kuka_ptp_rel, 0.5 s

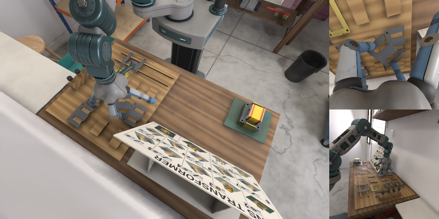R joints 43 -65 39 81 0 59 -10, 610 55 91, 1 0 -100, 85 52 1, 72, tips 0 -45 157, 127 0 135, 0 46 158, -105 0 153. Torso joints 591. Base. Camera 758 335 617, -37 -21 -91, -51 86 1

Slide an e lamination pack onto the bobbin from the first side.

PTP_REL {A1 -4.41, A2 -11.39, A3 -7.59, A4 7.35, A5 0.48, A6 0.22, A7 -10.12}
GRIP(57.0)
